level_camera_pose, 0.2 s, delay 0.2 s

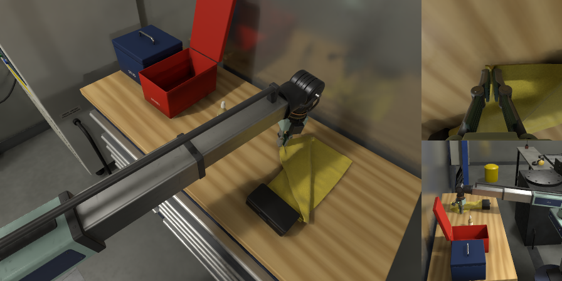R 260 606 496, 0 100 0, 99 0 15, 5. Base. Camera 624, 2 77 63, 100 -3 0
R565652374500600500599500515005 B500500500

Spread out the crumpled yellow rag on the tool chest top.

R566652374500600500599500515000
